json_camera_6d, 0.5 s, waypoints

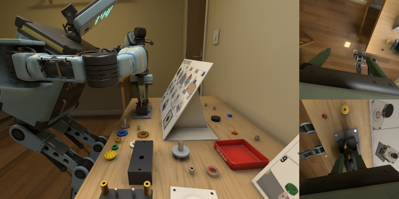R -37 -9 751, 4 95 31, 100 -3 -6, 32. L -61 -294 1087, 5 95 30, -5 31 -95, 110. Base. Camera 297, -5 -95 -30
{"right": {"position": [-0.037, -0.009, 0.751], "rotation": [0.050, -0.308, 0.950, 0.998, -0.027, -0.061], "gripper": 0.032}, "left": {"position": [-0.061, -0.294, 1.087], "rotation": [0.998, -0.027, -0.065, -0.053, 0.306, -0.951], "gripper": 0.110}, "base": [0.000, 0.000, 0.000]}

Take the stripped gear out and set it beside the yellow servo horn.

{"right": {"position": [-0.037, -0.005, 0.751], "rotation": [0.052, -0.307, 0.950, 0.998, -0.029, -0.064], "gripper": 0.032}, "left": {"position": [-0.060, -0.293, 1.086], "rotation": [0.998, -0.026, -0.065, -0.054, 0.307, -0.950], "gripper": 0.110}, "base": [0.000, 0.000, -0.001]}
